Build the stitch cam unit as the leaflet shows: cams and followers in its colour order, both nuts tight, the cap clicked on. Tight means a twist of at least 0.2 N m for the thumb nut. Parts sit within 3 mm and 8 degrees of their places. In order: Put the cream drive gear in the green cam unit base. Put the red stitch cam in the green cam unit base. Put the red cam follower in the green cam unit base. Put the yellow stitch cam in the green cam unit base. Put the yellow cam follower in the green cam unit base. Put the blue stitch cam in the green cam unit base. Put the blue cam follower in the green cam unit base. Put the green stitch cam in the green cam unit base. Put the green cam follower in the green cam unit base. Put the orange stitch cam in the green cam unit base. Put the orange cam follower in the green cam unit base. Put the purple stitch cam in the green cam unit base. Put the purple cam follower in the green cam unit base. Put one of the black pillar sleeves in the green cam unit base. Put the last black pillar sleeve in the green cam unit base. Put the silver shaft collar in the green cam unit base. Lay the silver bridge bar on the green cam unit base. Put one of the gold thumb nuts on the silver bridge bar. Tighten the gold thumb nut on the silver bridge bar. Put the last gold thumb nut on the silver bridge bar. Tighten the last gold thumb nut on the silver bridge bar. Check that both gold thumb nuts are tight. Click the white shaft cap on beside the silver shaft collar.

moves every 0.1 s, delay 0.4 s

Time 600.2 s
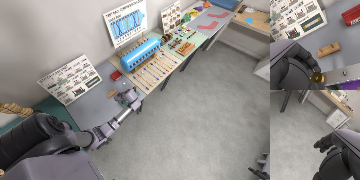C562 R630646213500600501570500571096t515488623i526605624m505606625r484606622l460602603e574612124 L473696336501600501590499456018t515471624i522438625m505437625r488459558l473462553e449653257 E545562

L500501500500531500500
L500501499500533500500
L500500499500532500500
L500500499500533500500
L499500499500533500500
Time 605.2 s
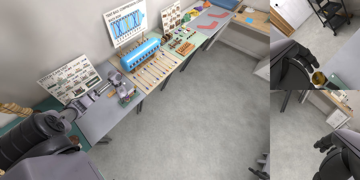C562 R630645213500600501570500571096t515488623i526605624m505606625r484606622l460602603e574612124 L473696336499600500449500586042t515482624i523425626m505426625r489459563l473462557e418639294 E545562

L499500500500465500500
L499500500500458500500
L499500500500455500500
L500500500501455499500
L500500500501455499500
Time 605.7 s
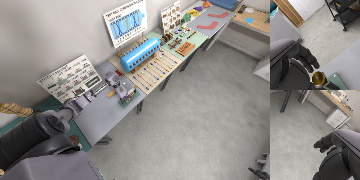C562 R630645213500600501570500571096t515488623i526605624m505606625r484606622l460602603e574612124 L473696336499600500426499567041t515481624i523426626m505425626r489460566l473462560e408636292 E545562

L500500499501456499500
L501500500501456499500
L501500499501455499500
L500500500501455500500
L500500500501455500500
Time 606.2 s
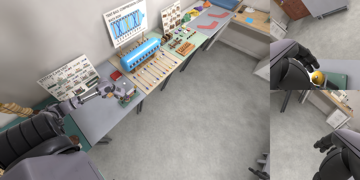C562 R630646213500600501570500571096t515488623i526605624m505606625r484606622l460602603e574612124 L472696336499600499400499503041t515481624i523426626m505425626r489460566l473462560e394631285 E545562

L500500500501455500500
L501500500501455500500
L501501500501455501500
L500501500500455501500
L500501499500455501500
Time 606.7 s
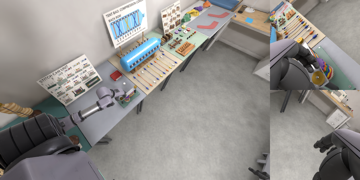C562 R630646213500600501570500571096t515488623i526605624m505606625r484606622l460602603e574612124 L472696336500600498427499432041t515481624i523426626m505425626r489460566l473462560e396639265 E545562

L500500500500455501500
L501500499500454501500
L501499500501460502500
L501500500500469502500
L501500500500480501500
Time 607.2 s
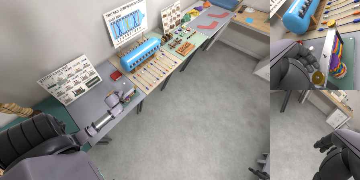C562 R630646213500600500570500571096t515488623i526605624m505606625r484606622l460602603e574612124 L472696335502600499505498400041t515481624i523426626m505425626r489460566l473462560e423651247 E545562

L500500500500490501500
hold
hold
Lt500496500i500504500m500504500
Lt500495500i499506500m500505500
